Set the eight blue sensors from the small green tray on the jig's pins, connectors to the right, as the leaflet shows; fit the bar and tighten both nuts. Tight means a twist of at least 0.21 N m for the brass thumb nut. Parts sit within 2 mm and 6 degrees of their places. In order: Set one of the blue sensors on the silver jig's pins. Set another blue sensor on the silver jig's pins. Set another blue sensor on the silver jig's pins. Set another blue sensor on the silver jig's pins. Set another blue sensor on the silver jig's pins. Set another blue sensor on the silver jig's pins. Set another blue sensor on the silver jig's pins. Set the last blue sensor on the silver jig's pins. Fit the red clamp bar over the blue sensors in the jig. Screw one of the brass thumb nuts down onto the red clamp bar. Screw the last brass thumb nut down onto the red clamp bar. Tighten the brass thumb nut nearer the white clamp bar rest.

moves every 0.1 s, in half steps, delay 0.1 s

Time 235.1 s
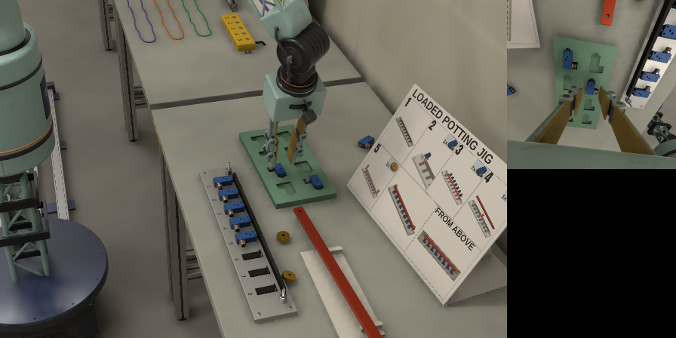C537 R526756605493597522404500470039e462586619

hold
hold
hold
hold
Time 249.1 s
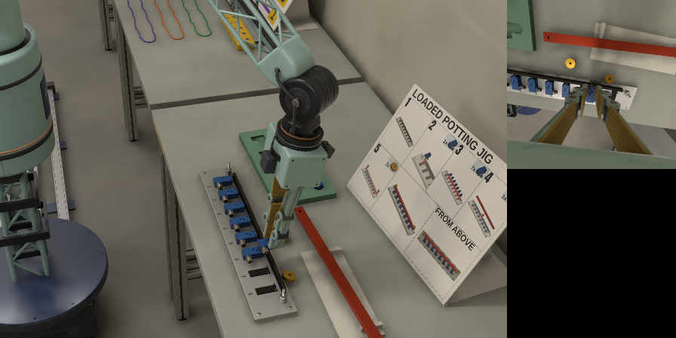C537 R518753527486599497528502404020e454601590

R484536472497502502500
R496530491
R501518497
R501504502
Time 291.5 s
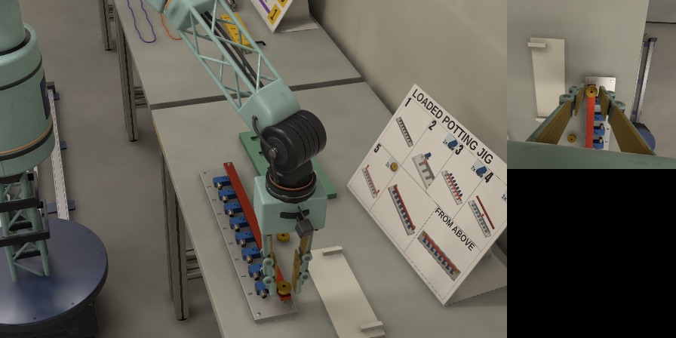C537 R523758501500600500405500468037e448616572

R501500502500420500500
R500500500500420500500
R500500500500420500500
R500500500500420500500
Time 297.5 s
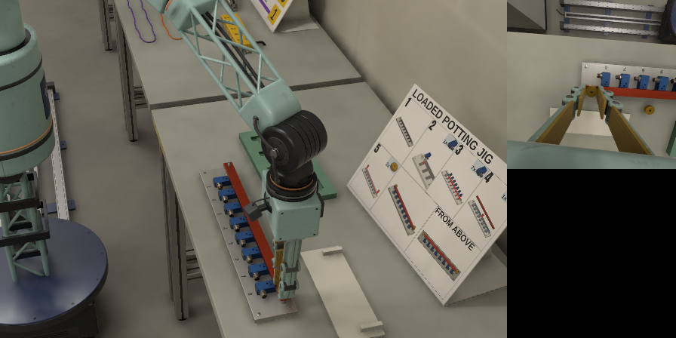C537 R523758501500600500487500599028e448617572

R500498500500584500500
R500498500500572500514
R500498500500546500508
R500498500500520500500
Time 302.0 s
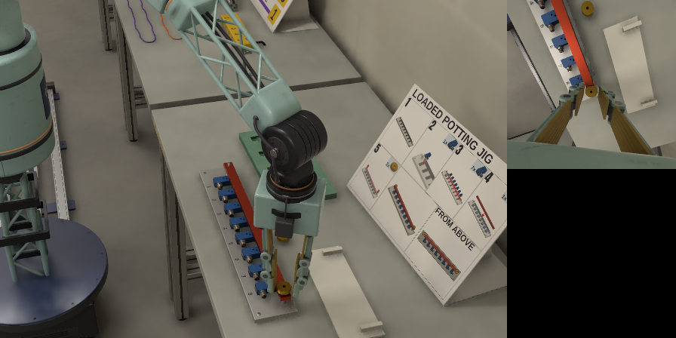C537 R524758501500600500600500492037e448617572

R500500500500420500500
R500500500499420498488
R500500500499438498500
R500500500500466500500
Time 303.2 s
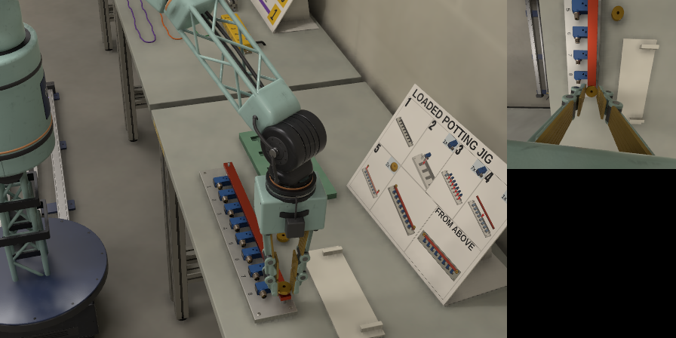C537 R523758501500600500600500507029e448616572

R500500500500582500500
R500500500500582500500
R500500500500582500500
R500500500500582500500
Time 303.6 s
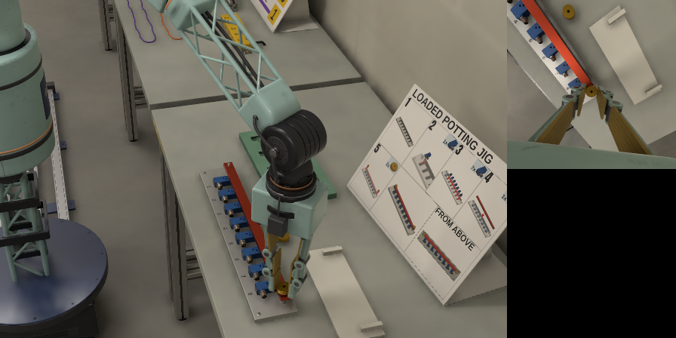C537 R523758501500600500581500442029e448616572

R500500500500582500500
R500500500502582499500
R500500500502582499500
R500500500500582500500
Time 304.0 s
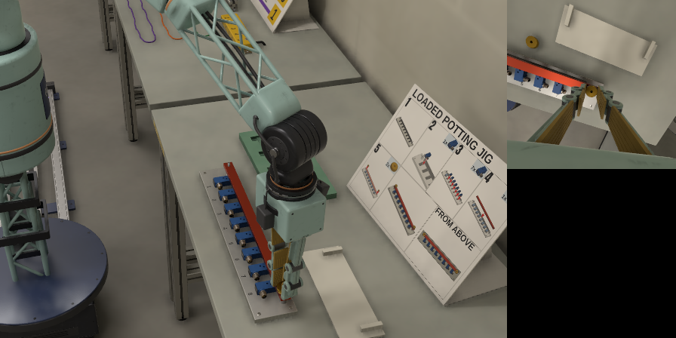C537 R523758501500600500532500405029e448616572

R500500500500582500500
R500500500500582500500
R500500500500584500500
R502500499500584500500
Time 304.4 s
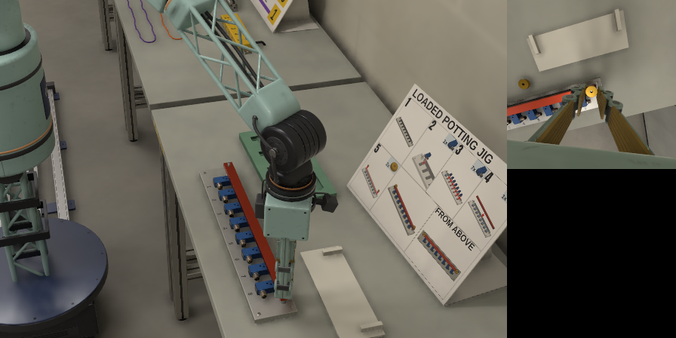C537 R523758501500600500479500402029e448616572

R500500500500582500500
R500500500500582500500
R500500500500582500500
R500500500500582500500
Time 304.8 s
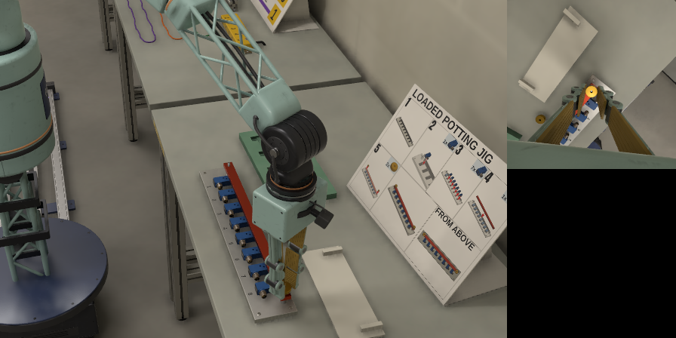C537 R523758501500600500425500433029e448617572

R500500500500582500500
R500498500499582498500
R500498500499582498500
R500498500502582499500
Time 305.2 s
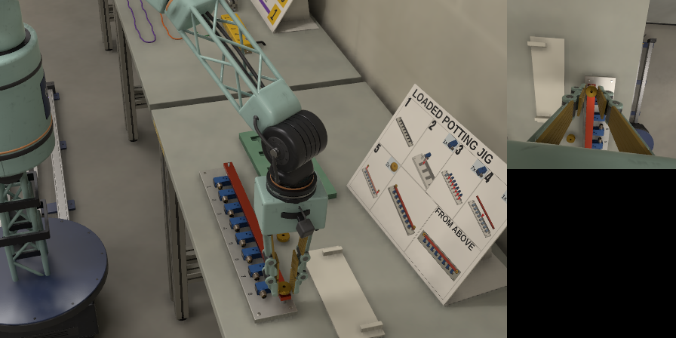C537 R523758501500600500401500489029e448616572

R502498499502582499500
R500498500502582499500
R500498500499582498500
R500498500500582500500
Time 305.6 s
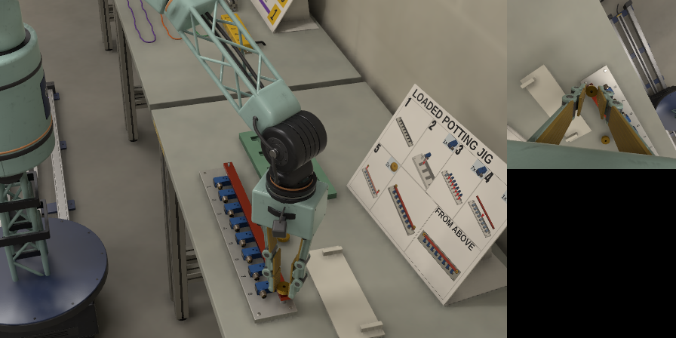C537 R523758501500600500413500549029e448617572

R500498500500582500500
R500498500500582500500
R500498500500582500500
R500498500500582500500
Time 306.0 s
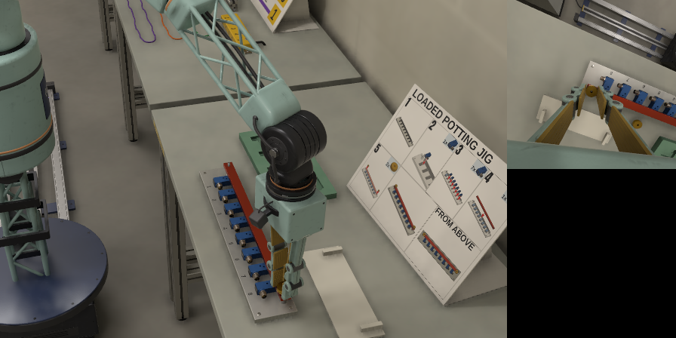C537 R523758501500600500457500590029e448617572

R500498500500582500500
R500498500500582500500
R500498500500582500500
R500498500500574500515
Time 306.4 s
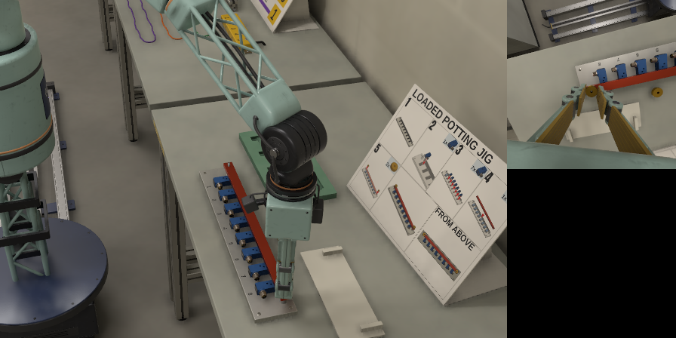C537 R523758501500600500517500598029e448617572

R500498500500548500508
R500498500500520500500
hold
R500502500500500500500
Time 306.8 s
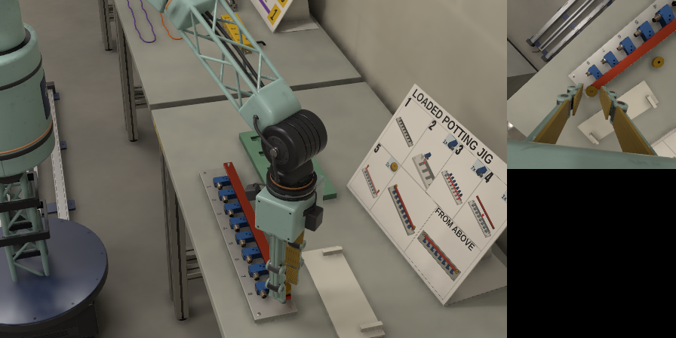C537 R523758501500600500552500585042e448617572

hold
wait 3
R500496500
R500490500
R499478503500496500500
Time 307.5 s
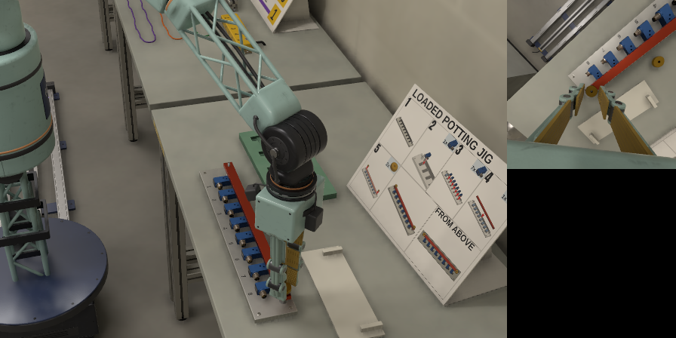C537 R523758501500600500553500585037e448617572

R500472507500490500509
R500474514500472500500
R501486523500454500500
R502496532500434500500
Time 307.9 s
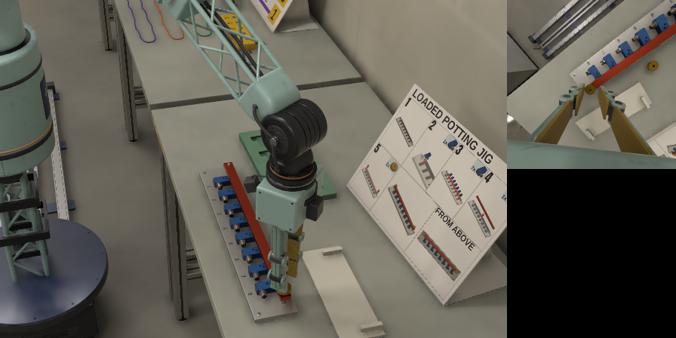C537 R523753502500600499544500590040e448612574

R502498539500420500500
R502498542501416502500
R501500545501414502500
R501500545501414502500
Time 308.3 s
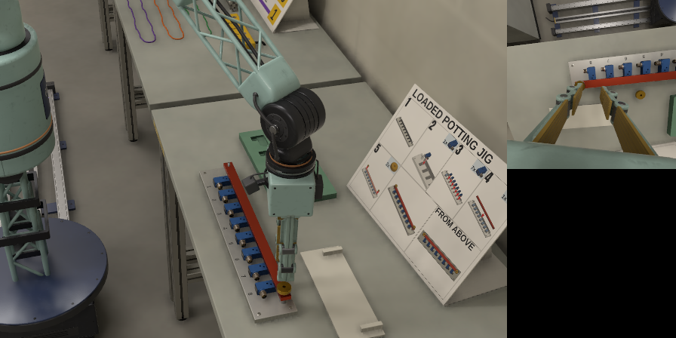C537 R524752510501600499490501599046e448607578

R501498545501414502500
R501500545501414502500
R500500543501414502500
R500498543500414500500
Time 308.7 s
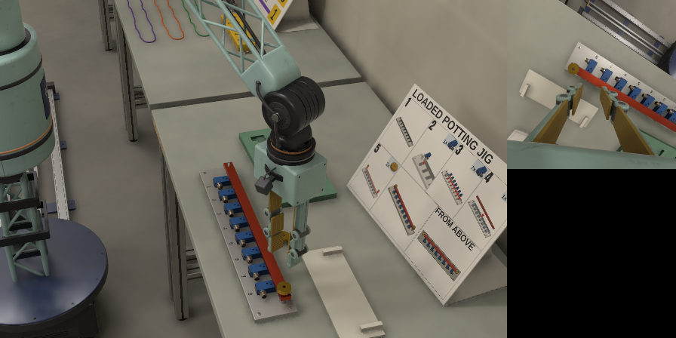C537 R524752521500600499426501567046e449600585

R503500544503414501500
R501502545501414502500
R502500542501414502500
R501496545501414502500
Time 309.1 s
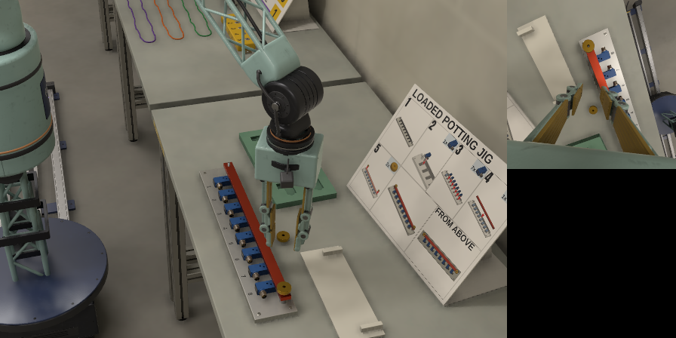C537 R524753529501600499401501516046e450597588

R501500545501414502500
R501502545501414502500
R500500543503414501500
R502498542503414501500
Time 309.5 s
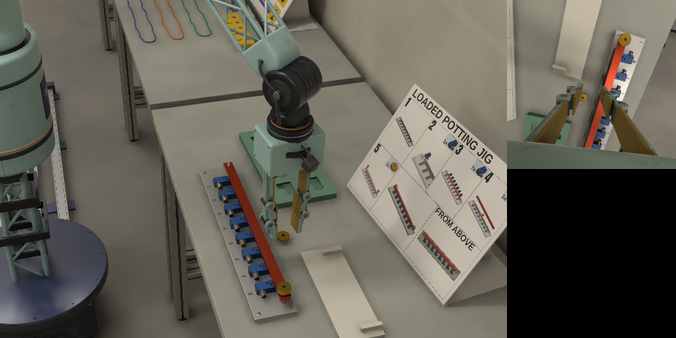C537 R525752540500600499416500446046e451592595

R502504539500420500500
R503516537500430500500
R500530529501446502500
R501540516501468502500
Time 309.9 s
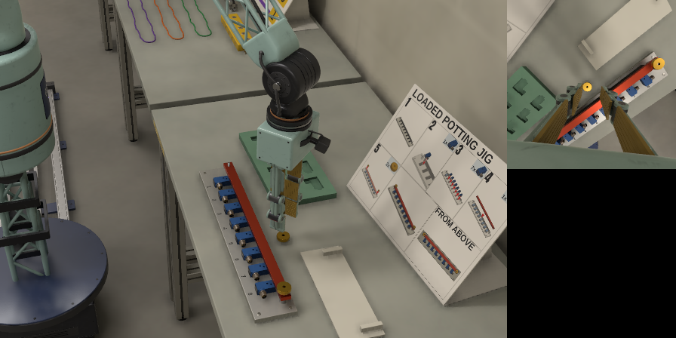C537 R525754547501600499453500412046e452590598

R500538507503486501500
R499524503502496499500
R500508500
R500502500
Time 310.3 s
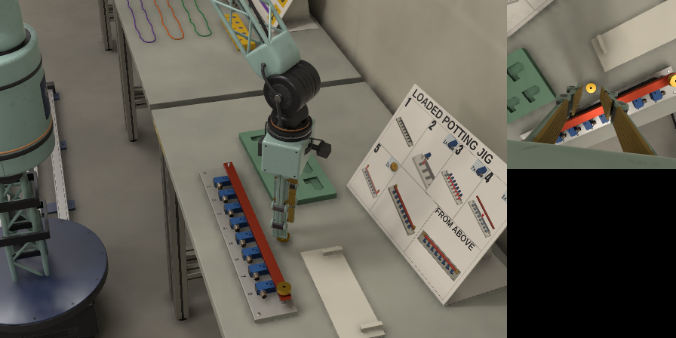C537 R525761549500600500468500405046e455594597

hold
hold
hold
R501506502
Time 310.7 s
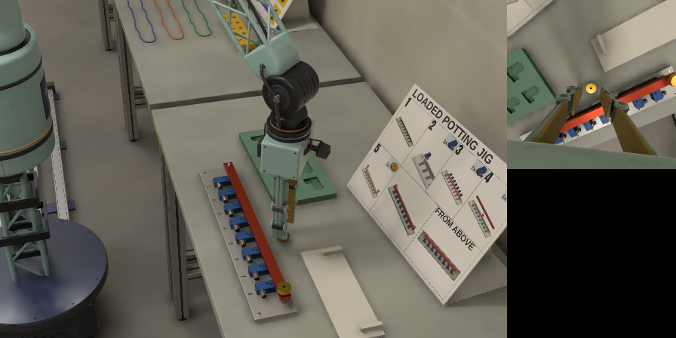C537 R525761549501600500467500405046e455594597

R501514502
R501526502
R498536501
R498530501
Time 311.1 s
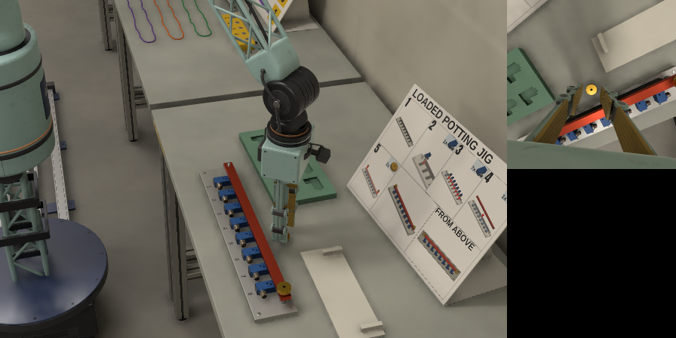C537 R525765550500600500467500405046e456596597

R500518500498500501500
hold
R501504502500500500500
hold
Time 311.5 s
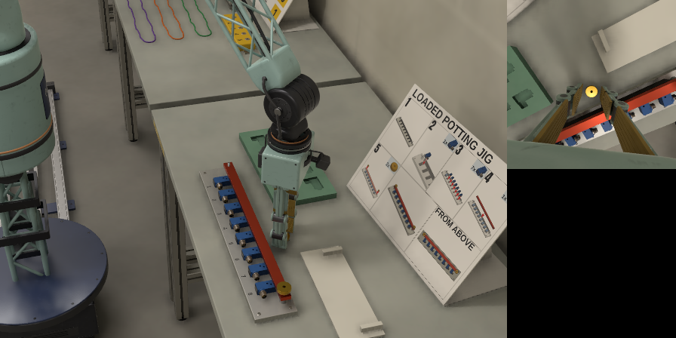C537 R525769550500600500468500405046e457599596

R500500500500500500469
hold
hold
hold
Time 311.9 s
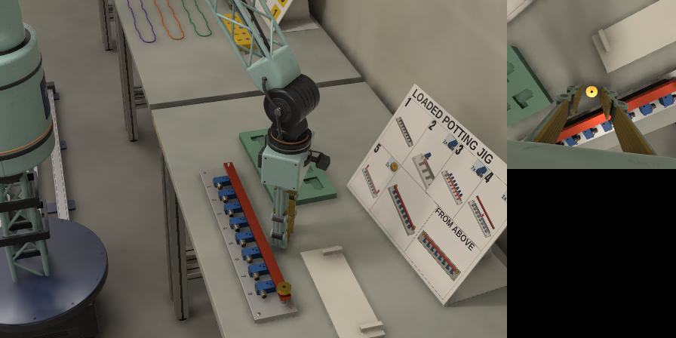C537 R525769550500600500468500405033e458599596

hold
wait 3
R500496500
R500490500
R500470500
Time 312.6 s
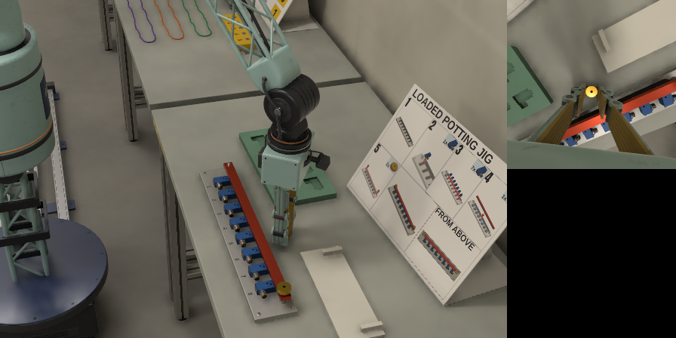C537 R525768550500600500468500405029e457599596

R498452501500496500500
R494436509500486500500
R491434518501474502500
R482450531501456502500
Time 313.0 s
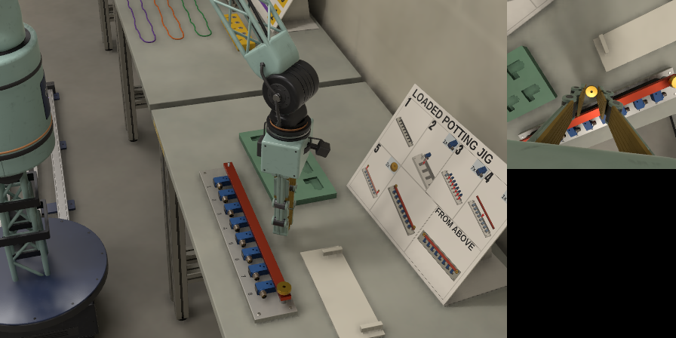C537 R525759551501600499472500404029e454592598

R474470544501436502500
R471488553501424502500
R469496557501418502500
R469500557502416503500
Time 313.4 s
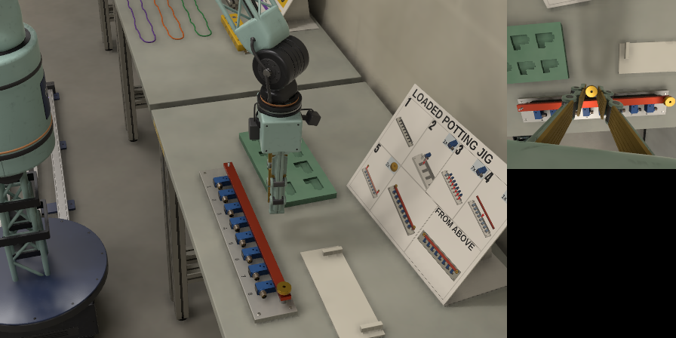C537 R520752559501600499515499401029e450582604

R469500557502416503500
R467498558502416503500
R465500559501416502500
R467500558501416502500
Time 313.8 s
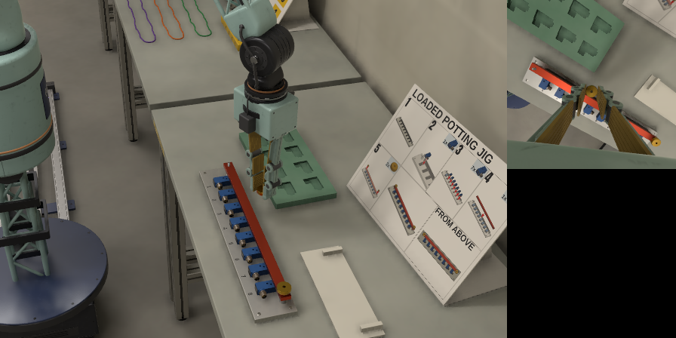C537 R513752572501600499571499430029e449576610

R469500557502416503500
R469500557502416503500
R469498557501416502500
R467498558501416502500
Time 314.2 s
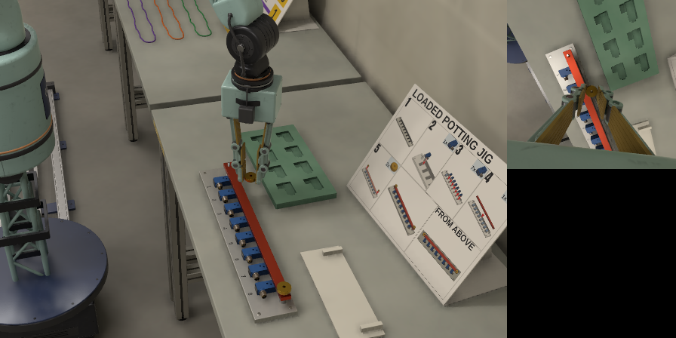C537 R505752586501600499600499493029e447569619

R467500558501416502500
R469500557502418503500
R467500556502422503500
R474502547502432503500
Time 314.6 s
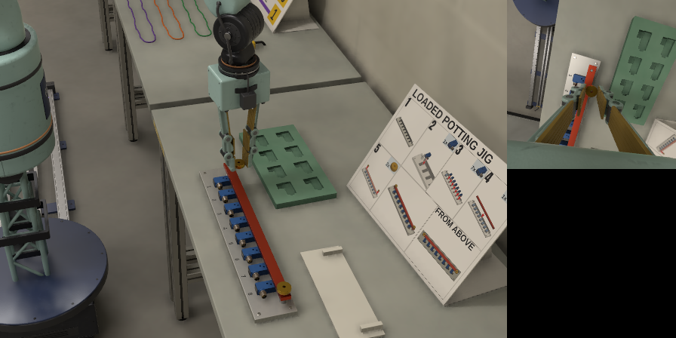C537 R499752597501600499588500547029e446565624

R480504538503444501500
R488510525503462501500
R490516514501480502500
R496516505501492502500
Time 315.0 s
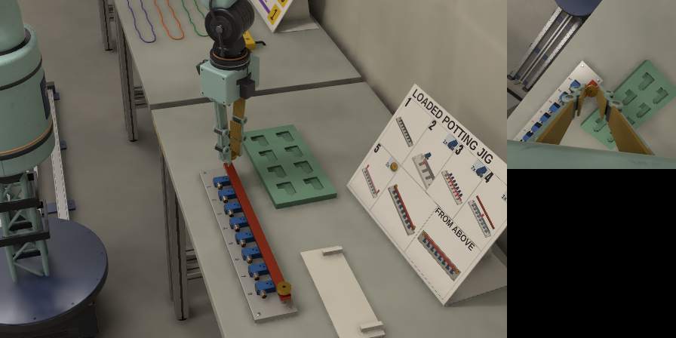C537 R495753605501600499561500579029e446563628

R500510500
hold
hold
hold
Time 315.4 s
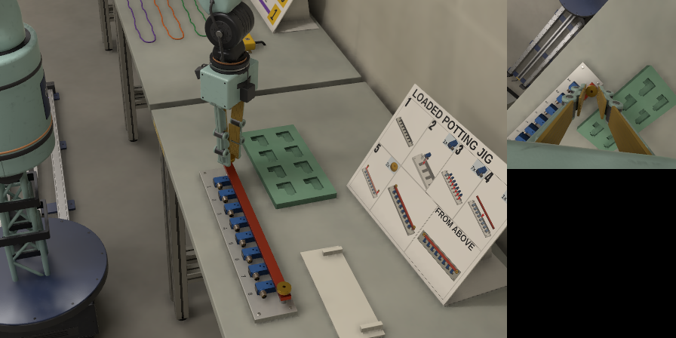C537 R494756606500600500558500581029e447565627

R498502501
R498506501
R500510500
R500510500
R500508500
